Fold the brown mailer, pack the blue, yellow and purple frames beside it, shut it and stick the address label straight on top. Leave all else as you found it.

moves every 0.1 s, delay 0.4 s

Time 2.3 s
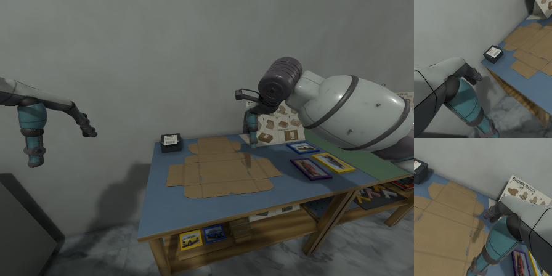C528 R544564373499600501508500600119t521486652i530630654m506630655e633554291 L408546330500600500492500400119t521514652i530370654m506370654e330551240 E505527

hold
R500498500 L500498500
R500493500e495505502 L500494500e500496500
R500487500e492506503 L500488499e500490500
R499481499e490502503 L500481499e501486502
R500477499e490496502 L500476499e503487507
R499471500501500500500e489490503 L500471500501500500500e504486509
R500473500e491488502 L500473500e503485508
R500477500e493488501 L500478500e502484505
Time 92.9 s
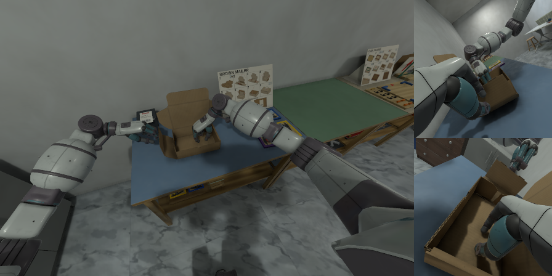C549 R494656386499600500404499472014t522534654i523582655m509554593e597606320 L434635367553584516420555476005t522460653i524424655m509446593e372619248 E487548

Ri498510502 L521509508502500491500e517514502
L519512508502500491500
L515515507502500492500i499498500
Rt501498500i498511501 L512517505502500494500
L511518504501500498500
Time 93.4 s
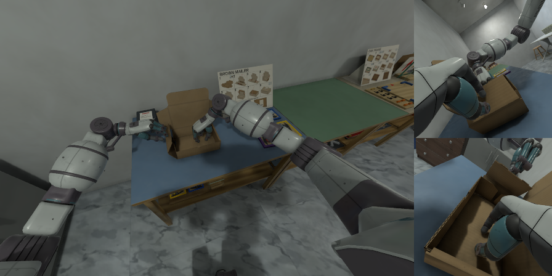C549 R493656385499600500404499472014t521533653i523582655m509554593e597606320 L445635371563576519428565478005t522460653i524424655m509446593e380625250 E487548

L510518504500500502500t499506501i500501500
L507511504498499506500
Ri498511502 L505508503496499511500t500501500i500504499
Ri498511502 L504505503496500515500
Rt501497501 L504504503495500517500t500499500i501506498
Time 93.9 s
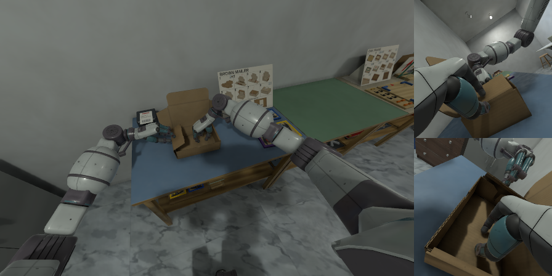C549 R494656385499600500404499472015t521533653i523582654m509554593e597606320 L452641372568570521433571480007t521460653i523420656m509446593e387630251 E487548

L504505503494500517500i501506499
Rt500498500 L503506502494500517500i501506499
Ri498512501 L504507502495500518500t500497499i500504499
L504508502495500518500t501494498i501506498m500500497e490479516
Ri498512502 L504510503495500516500m500501496e493481517
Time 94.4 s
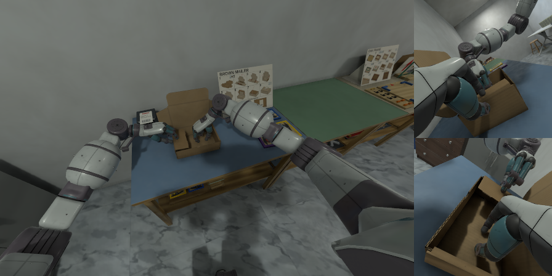C548 R494656386499600500404499472015t522533653i523583655m509554593e597606320 L453643373550585515418552475007t521460653i523422655m509446593e381624255 E487548

Ri499507501 L504512503495500514500
Rt500504500i500498500m500500499 L504515502496500511500m500500496
Rt500510498i501492498m500499496 L503515502497500507500t500496499i500504499m500500496
Rt501513498i502489498 L502514502499500504500t500494499
Rm500500496 L501513502t500493499i501506499m500500497
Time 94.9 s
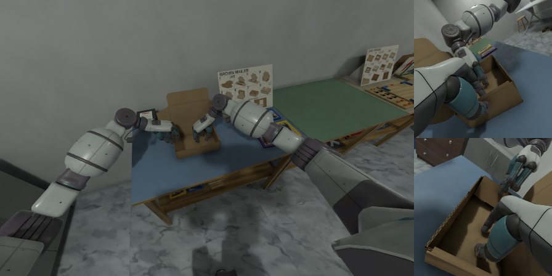C548 R494656386499600500404499472016t522532653i523583654m509554593e597606320 L454646374525597508408526472001t522457652i524425654m509446590e377615263 E487548

Rt500505499i501493499m500500496 Lt501492498i501508498
Rt499490502i499506502m500500503 L500510501i501509498m500499498
Ri499508502m500500503 Lt501491498m500499498
Ri499508502 Lt501490497i502510497m500499497
Rt500493501i499507501m499501503 Lt501489497i502511497m500500497
